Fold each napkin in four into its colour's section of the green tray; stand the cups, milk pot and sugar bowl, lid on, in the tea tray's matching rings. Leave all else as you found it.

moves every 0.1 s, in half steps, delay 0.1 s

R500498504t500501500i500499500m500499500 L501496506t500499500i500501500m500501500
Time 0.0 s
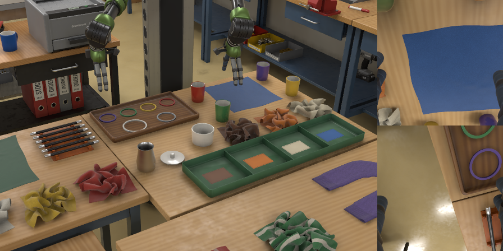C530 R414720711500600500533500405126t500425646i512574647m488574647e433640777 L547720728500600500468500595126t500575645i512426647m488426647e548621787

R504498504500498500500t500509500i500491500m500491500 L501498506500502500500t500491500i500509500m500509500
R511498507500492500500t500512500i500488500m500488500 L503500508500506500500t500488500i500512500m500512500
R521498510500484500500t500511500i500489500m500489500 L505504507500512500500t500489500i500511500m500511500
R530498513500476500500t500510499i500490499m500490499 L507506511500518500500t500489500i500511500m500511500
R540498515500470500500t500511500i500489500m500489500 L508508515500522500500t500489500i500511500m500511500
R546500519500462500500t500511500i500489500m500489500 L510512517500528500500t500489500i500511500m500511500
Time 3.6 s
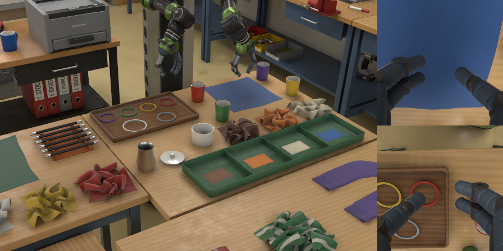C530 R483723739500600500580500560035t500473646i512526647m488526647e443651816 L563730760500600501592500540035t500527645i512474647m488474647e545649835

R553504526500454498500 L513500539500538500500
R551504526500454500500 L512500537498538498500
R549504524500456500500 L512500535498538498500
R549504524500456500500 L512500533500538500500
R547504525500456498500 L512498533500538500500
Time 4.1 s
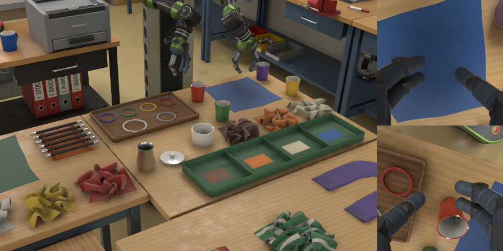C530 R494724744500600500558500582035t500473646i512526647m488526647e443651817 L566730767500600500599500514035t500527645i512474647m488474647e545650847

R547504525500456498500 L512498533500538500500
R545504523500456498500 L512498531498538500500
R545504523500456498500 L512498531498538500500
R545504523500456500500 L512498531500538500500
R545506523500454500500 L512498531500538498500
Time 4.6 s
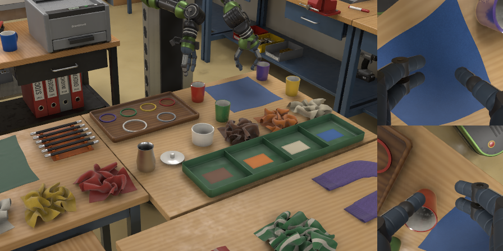C530 R503725749500600500531500595035t500473646i512526647m488526647e442651818 L568730773499600500599501488035t500527645i512474647m488474647e545651858

R545506521500454500500 L509498529500538498500
R543506521500456498500 L509498529500538498500
R541506521500456498500 L509498529498538500500
R541506521500456498500 L509496527498538500500
R539506520500456500500 L509496527498538500500
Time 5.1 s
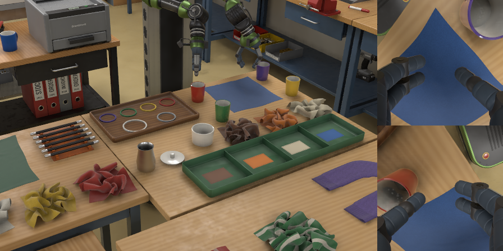C530 R512726753500600500500500600035t500473646i512526647m488526647e443651818 L570730778500600501593500462035t500527645i512474647m488474647e543650867

R541506519500456498500 L509496527500538500500
R539506520500456498500 L509496527500538500500
R539506520500456498500 L509496525500538500500
R536506518500458500500 L507496523498536500500
R532506516500460500500 L507496521498534500500
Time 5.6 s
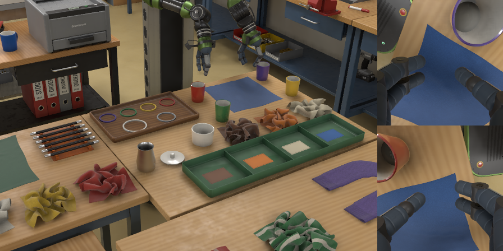C530 R520728756500600500470500595035t500473646i512526647m488526647e444651817 L573729783500600501580501439035t500527645i512474647m488474647e540649875

R526504513500466500500 L506496519498528498500
R519504510500474498500 L504498516500522498500
R513502507500484498500 L501498510500514498500
L501498506500508500500
hold
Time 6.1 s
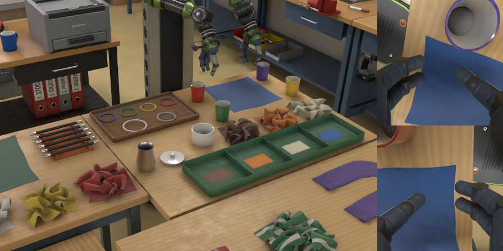C530 R525729759500600500450500586035t500473646i512526647m488526647e445651817 L574729787500600500567500426035t500527645i512474647m488474647e538648879

hold
hold
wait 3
R496498502 L496498502
R496498504
hold
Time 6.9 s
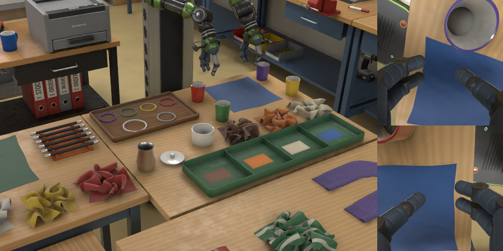C530 R526729759500600500449500586035t500473646i512526647m488526647e445651817 L574729787500600500566500425035t500527645i512474647m488474647e537647879

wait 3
L498498502
hold
Re498508500 Le498508504
R498498500e498516502 Le498514504
Re496522502 Le497520506
R498496500e494526503 Le497524506
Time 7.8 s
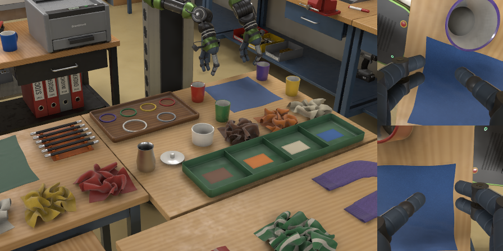C530 R526729759500600500449500586035t500473646i512526647m488526647e445652817 L574729787500600500566500425035t500527645i512474647m488474647e537648879

Re494530503 Le497528508
Re494536503 L498498502e497532508
Re494540503 Le497538508
Re494544503 Le497542508
R498498502e494548503 Le497546508
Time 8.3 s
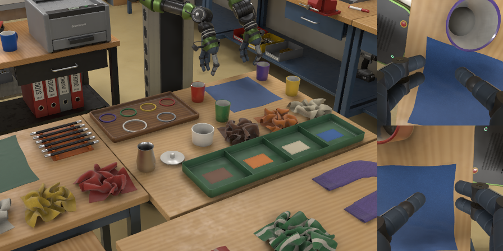C530 R526729759500600500449500586035t500473646i512526647m488526647e443658818 L574729787500600500566500425035t500527645i512474647m488474647e537654881

Re496552502 Le497550506
Re496554502 Le497552506
Re498556500 Le498554504
Re500556500 Le498554504
Re502556500 Le498556502
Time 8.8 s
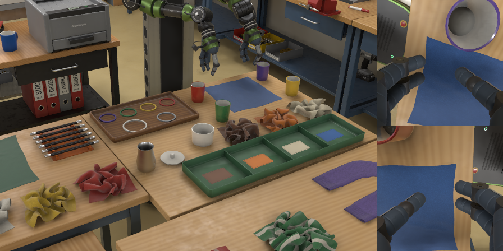C530 R526729759500600500449500586035t500473646i512526647m488526647e442668818 L574729787500600500566500425035t500527645i512474647m488474647e536663882

Re502556498 Le500556500
Re504556498 Le500556500
Re506556497 Le500556498
Re506556497 Le502558496
Re507556495 L500498500e501558494
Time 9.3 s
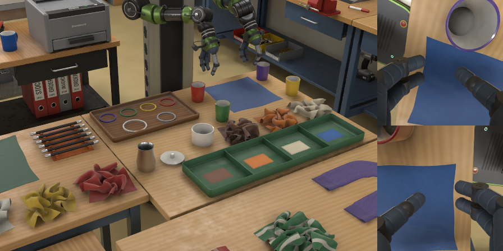C530 R526728759500600500449500586035t500473646i512526647m488526647e442679818 L574729787500600500566500425035t500527645i512474647m488474647e536674883

Re507556495 Le501558494
Re509556495 Le501558492
R498500502e511556493 Le503560492
Re513556492 Le503560490
Re513556492 Le505560487
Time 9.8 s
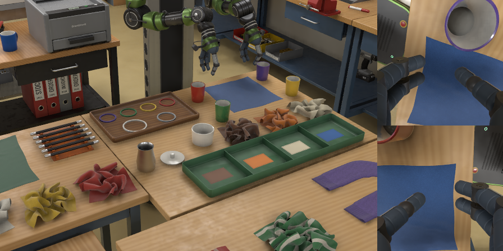C530 R526728759500600500449500586035t500473646i512526647m488526647e444690817 L574728787500600500566500425035t500527645i512474647m488474647e536686882

Re515556490 Le504560485
Re515552490 Le504556485
Re515544492 L498500502e505548487
Re511536493 Le503540488
Re509528495 Le503532490
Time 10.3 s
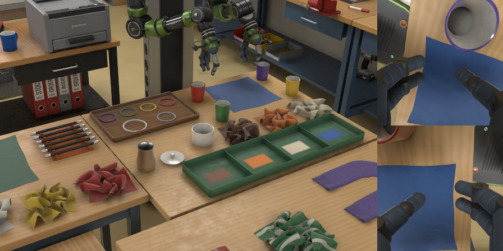C530 R526728759500600500449500586035t500473646i512526647m488526647e446701816 L574728787500600500566500425035t500527645i512474647m488474647e537697879

R498500502
Re507516495 Le501518494
hold
hold
hold
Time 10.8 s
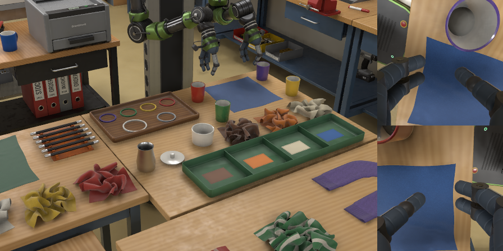C530 R526729759500600500449500586035t500473646i512526647m488526647e448705815 L574729787500600500566500425035t500527645i512474647m488474647e538702878

hold
R498512502 L498512500
R498526502 L498526500
R498548502 L498546500
R500564500500498500500 L500562502
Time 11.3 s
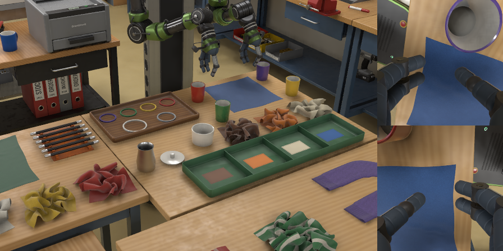C530 R526731759500600500449500586035t500473646i512526647m488526647e447705815 L574731787500600500566500425035t500527645i512474647m488474647e538702878

R500574500 L500574500
R498578500 L500578502
R498568502 L500568500498500500500
R498552502 L498552502
R498532502 L498532502
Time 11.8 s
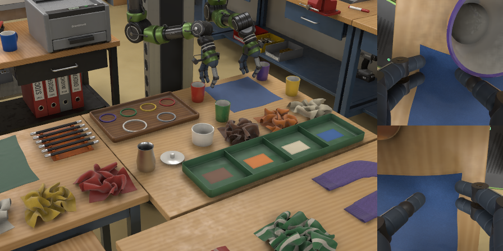C530 R526745759500600500448500585035t500473646i512526647m488526647e444705817 L574745787500600500566500425035t500527645i512474647m488474647e537701881

L498516502
hold
hold
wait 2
R500502502 L498502502
R500504502 L498504502
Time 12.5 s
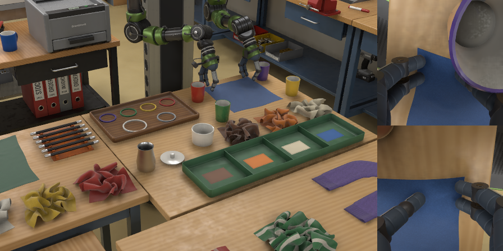C530 R526748759500600500448500585035t500473646i512526647m488526647e443705818 L574748787500600500566500425035t500527645i512474647m488474647e536701882

R500506500 L498508502
R498508500 L500508500
R498508500 L500508500
R498508502 L500508500
R498510502 L498510502
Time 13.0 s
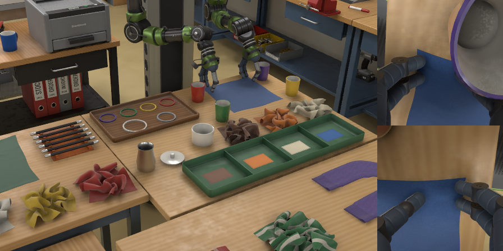C530 R526749759500600500448500585035t500473646i512526647m488526647e443705818 L574749787500600500566500425036t500527645i512474647m488474647e536701882

R500500500 L500498500
R500498500 L500498500
hold
Lt500501500
hold
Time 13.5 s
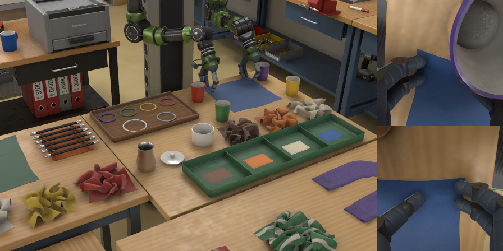C530 R526749759500600500448500585036t500473646i512526647m488526647e443705818 L574749787500600500566500425036t500527645i512474647m488474647e536701882

hold
R498500502 L498500502
R498502502 L498502502
R498504502 L498506502t500499500
R498508502 L498508502
L498510502
R498506500
L500508500
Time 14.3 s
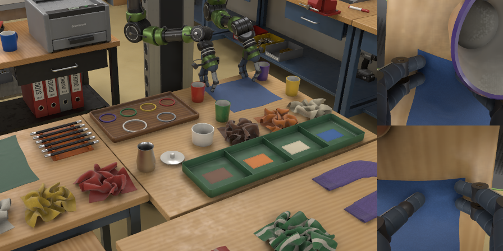C530 R526749759500600500448500585035t500473646i512525646m488525646e443705818 L574749787500600500566500425036t500527645i512475646m488475646e536701882

L500506500
hold
Ri500501500
Lm500499500
Ri500502501m500502501
Lt500500501
Rm500502500 Li500499501m500499501
hold
Rt500505500i500496500m500496500 Lt500495500i500504500m500504500
Lt500494500i500505500m500505500
Rt500505500 L498506502i500505500m500505500
Rt500505500i500496500m500495500 Lt500494500i500505500m500505500
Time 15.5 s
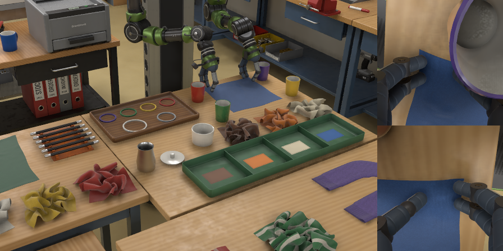C530 R526749759500600500448500585031t500475646i512524646m488524646e443705818 L574749787500600500566500425031t500524646i512476647m488476647e536701882

Rt500505500i500496500m500496500 Lt500495500i500505500m500505500
Rt500505500i500496500m500496500 Lt500495500i500505500m500505500
R498506502t500506499i500496500m500496500 Lt500495500i500505500m500505500
Rt500506500i500496501m500496501 Lt500495500i500505500m500505500
Ri500496501m500496501 Lt500495500i500504500m500505500
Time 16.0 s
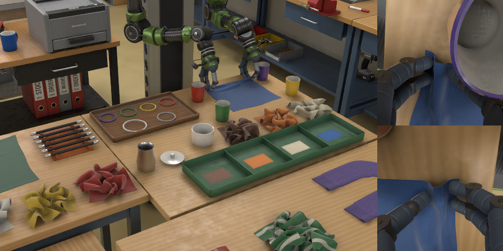C530 R526749759500600500448500585019t500481645i512518646m488518646e443705818 L574749787500600499566499425015t500516645i512483646m488483646e536701882

Rt500505500i500496500m500496500 L500506502t500495500i500504500m500505500
Rt500505500i500495500m500495500 Lt500496500i500504500m500504500
Rt500505500i500495500m500495500 Lt500496500i500504500m500504500
Rt500505500m500495500 L500508502t500495500i500505500m500505500
Rt500505500i500496500m500495500 Lt500501500i500505500m500505500
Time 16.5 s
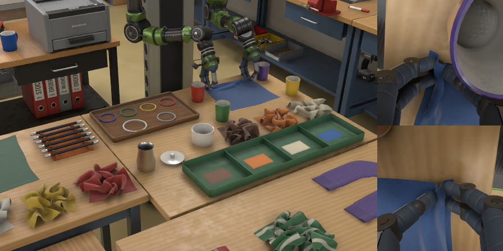C530 R526749759500600500448500585007t500488646i512512646m488512647e443705818 L574749787500600499566499425006t500511646i512487647m488488647e536701882

Rt500506500i500495500m500495500 Lt500501500i500501500m500505500
Rt500507499i500495500m500494499 Lm500506500
Rt500508499i500495500m500498499 Lm500506500
Rt500503499i500495500 Lt500498499i500502499m500501499
Ri500495500 Lt500495498i500505498m500503498
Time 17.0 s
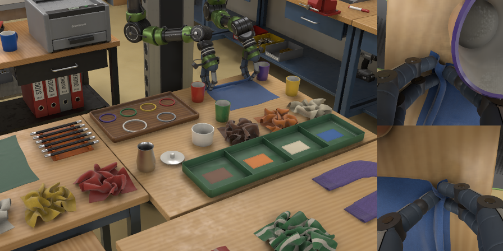C530 R526749759501600500448501585002t500490647i512507647m488511648e443705818 L574749787500600499566500425005t500512646i512488647m488493647e536701882

Ri500494500m500499500 Lt500492497i500507498m500505498
Rt500506498i500498499m500498500 Lt500492497i500507498m500506498
Rt500510496i500496497m500496498
Rt500512495i500495497m500494498
Rm500495498
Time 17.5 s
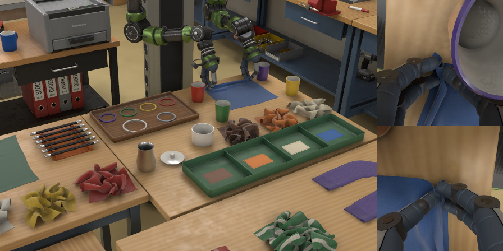C530 R526749759501600500448500585000t500492646i512505647m488508646e443705818 L574749787500600499566500425001t500510645i512490646m488494646e536701882

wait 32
R496500500t500511495i500492497m500495498 L500500502t500492497i500507498m500506498
R496494500t500517491i500488494m500490496 L500494502t500485493i500512495m500511495
R498484500t500522488i500484492m500486494 L500484500t500481490i500515493m500515493
R498472498 L502472498
R500464496 L504464498
R502462496 L504462496
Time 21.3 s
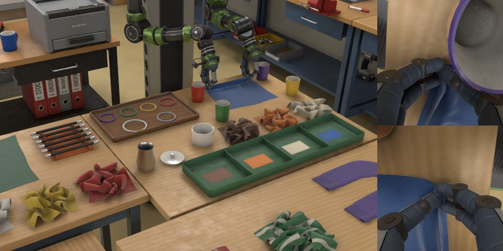C530 R526747759500600500448500585000t500494645i512505647m488506645e443705818 L574747787500600500566500425000t500506643i512496644m488495646e536701882

R503464492 L505462493
R505464489 L507464489
R508464485 L509464487
R508466485 L510466485
R508470485 L511470487
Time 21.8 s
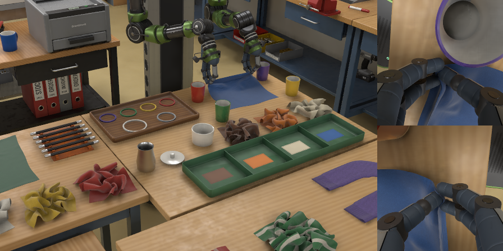C530 R527740757500600500448500585000t500494645i512505647m488506645e446705816 L575740785500600500566500425000t500506643i512496644m488495646e537702879

R507476487 L509476489
L505484493
hold
hold
hold
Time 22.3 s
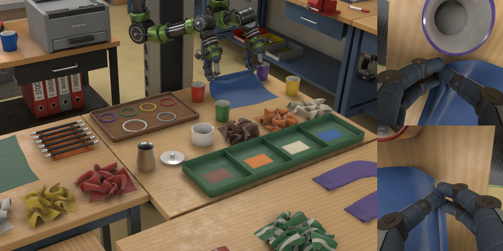C530 R528736755500600500448500585000t500494645i512505647m488506645e449705814 L577736782500600500566500425000t500506643i512496644m488495646e538703875

hold
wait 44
R500496496502500502500 L502496498502500500500
R503492492504502502500 L503492492504500502500
R506486485506502503500 L508488483506500503500
R510484479509502505500 L511484475509500505500
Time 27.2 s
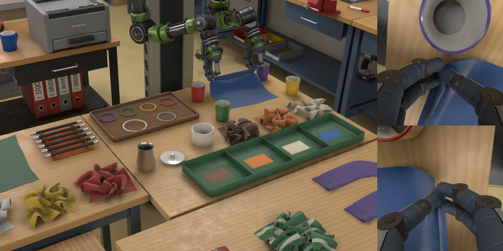C530 R529735754499600501448498586000t500495645i512505647m488506645e450705813 L577735782500600501566501425000t500506643i512496644m488495646e539704873

R513482472511502509500 L514480468511500507500
R516480468513502509500 L516480462515500508500
R518482464515502510500 L517484460515500510500
R518486464515502510500 L517488460517500510500
R518492464515502510500 L519492459515500510500
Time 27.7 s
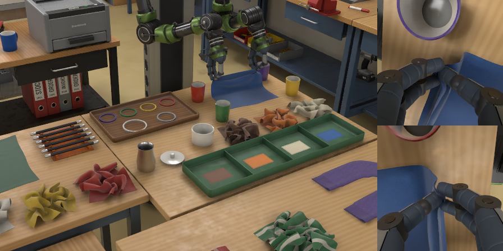C530 R531732749495599509450490586000t500495645i512505647m488506645e459703806 L580733776495599509565510425000t500506643i512496644m488495646e543705860

R518498464515502510500 L519496459515500510500
R516504462517502510500 L519504459515500510500
R518510462517502510500 L519510459517502510500
R518516462517502510500 L519516459517502510500i500509496
R518520462515502510500 L519520459517502510500
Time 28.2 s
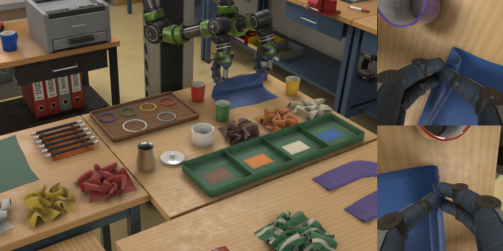C530 R535733741487597522452475584000t500495645i512505647m488506645e469698797 L584733767487597521564524427000t500506643i512496644m488495646e549705845

R518524462515502510500 L519522459517502510500
R516524464515502510500 L520524461515502510500
R516526464515502510500 L518524464515502510500
R516526466515502508500 L518526466513502511500
R516528468513502509500 L518528466513502509500
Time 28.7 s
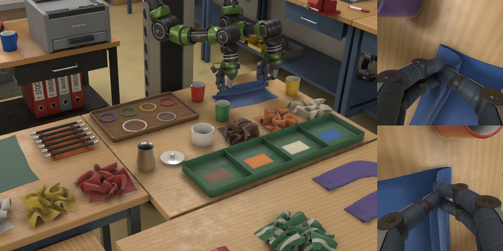C530 R539738733480592533456462581000t500495645i512505647m488506645e477692787 L588738759480592533560538430000t500506643i512496644m488495646e555702831

R514528468513502509500 L516528466513500509500
R513528472511502507500 L515528470513500507500
R511526475511502507500 L513526474511502507500
R508522483 L510520481507502505500
R505514487506500503500 L506516485504502504500
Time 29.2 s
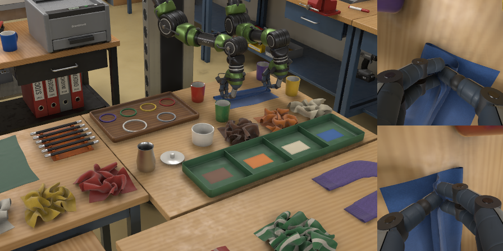C530 R542744727475588541459452578000t500495645i512505647m488506645e485683778 L591744753475588541557548433000t500506643i512496644m488495646e560698821

R501508494 L503508494502500502500
hold
L500500500
hold
hold
hold
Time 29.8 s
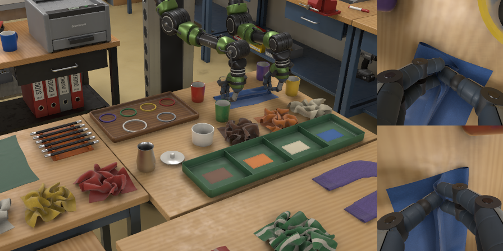C530 R543745726474587543460450577000t500495645i512505647m488506645e487679775 L592745751474587543556549434000t500506643i512496644m488495646e561696818

hold
L496498504
R496498504 L493498509
R495500507 L490498515
R491500511 L488498520
R491500511 L486498522
R491498513 L487498524
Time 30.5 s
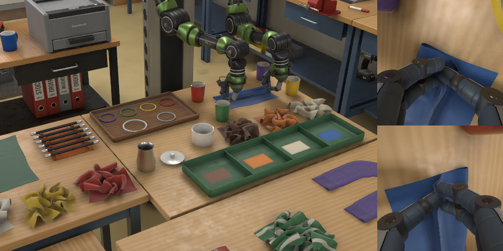C530 R543745727474587543460450577000t500495645i512505647m488506645e487680776 L591745753474587543556549434000t500506643i512496644m488495646e560697820

R491498511 L487500524
R491498513 L486500522
R491500511 L488500520
L490498515
R495498505 L493498511
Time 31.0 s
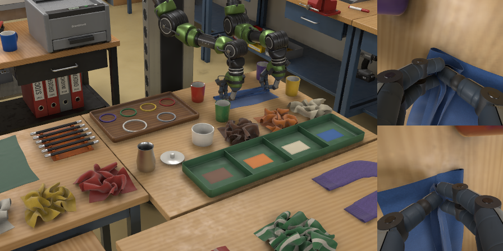C530 R541746729474587543460450577000t500495645i512505647m488506645e485683778 L589746757474587542556549434000t500506643i512496644m488495646e558699824

hold
hold
hold
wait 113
R498492502496500498500 L498492502498500498500
R496484504491500495500 L496482504493500495500
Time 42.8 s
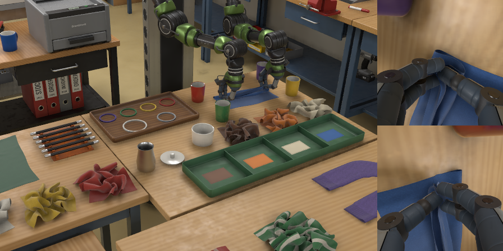C530 R541746729474587543460450577000t500495645i512505647m488506645e485683778 L588746758474587543556549434000t500506643i512496644m488495646e558699825

R495472509487500491500 L495470507487500491500
R493460511480500488500 L493460509480498488500
R493448513476498485500 L493448511476498485500
R491440513472498483500 L493442513472498481500
R490436515472498481500 L494436515472498481500
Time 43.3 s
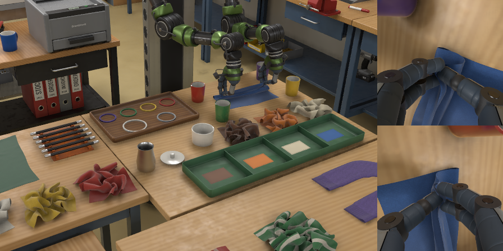C530 R541740730479592534457460581000t500495645i512505647m488506645e480689784 L588740759479592534559540430000t500506643i512496644m488495646e555701830

R490434515472498481500i500483491 L492434515472496481500
R490432515474498483500 L492432515474496483500
R490432515476496485500 L492432515474496485500
R490432517476496487500 L492432515476496485500
R490432517476496487500 L492432515476496487500
